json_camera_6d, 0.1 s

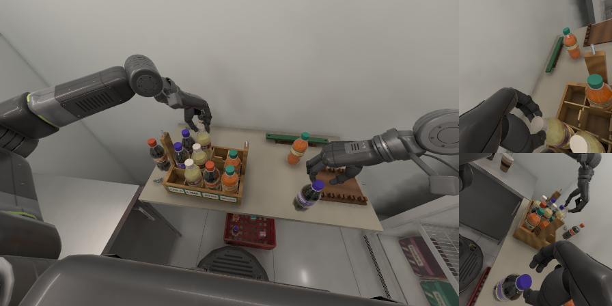R 259 70 421, -1 64 77, -94 -27 21, 34, tips 15 22 124, 23 71 125, 6 71 125, -10 40 66, -21 39 60. L -102 -93 534, 2 65 76, -77 50 -40, 20, tips 15 -30 124, 24 -65 125, 6 -64 125, -10 -43 56, -22 -42 50. Head 7 50. Camera 1483, 0 -64 -77
{"right": {"position": [0.259, 0.070, 0.421], "rotation": [-0.343, 0.722, -0.601, -0.939, -0.267, 0.214], "gripper": 0.034, "thumb": [0.015, 0.022, 0.124], "index": [0.023, 0.071, 0.125], "middle": [0.006, 0.071, 0.125], "ring": [-0.010, 0.040, 0.066], "little": [-0.021, 0.039, 0.060]}, "left": {"position": [-0.102, -0.093, 0.534], "rotation": [0.639, 0.576, -0.509, -0.769, 0.497, -0.403], "gripper": 0.020, "thumb": [0.015, -0.030, 0.124], "index": [0.024, -0.065, 0.125], "middle": [0.006, -0.064, 0.125], "ring": [-0.010, -0.043, 0.056], "little": [-0.022, -0.042, 0.050]}, "head": [0.124, 0.873]}

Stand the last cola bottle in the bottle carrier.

{"right": {"position": [0.259, 0.084, 0.436], "rotation": [-0.343, 0.724, -0.599, -0.939, -0.263, 0.221], "gripper": 0.029, "thumb": [0.015, 0.028, 0.123], "index": [0.023, 0.068, 0.125], "middle": [0.006, 0.069, 0.125], "ring": [-0.010, 0.040, 0.066], "little": [-0.021, 0.039, 0.059]}, "left": {"position": [-0.103, -0.075, 0.555], "rotation": [0.639, 0.577, -0.509, -0.769, 0.498, -0.401], "gripper": 0.005, "thumb": [0.016, -0.046, 0.119], "index": [0.022, -0.057, 0.123], "middle": [0.006, -0.055, 0.122], "ring": [-0.010, -0.043, 0.056], "little": [-0.021, -0.041, 0.051]}, "head": [0.124, 0.873]}
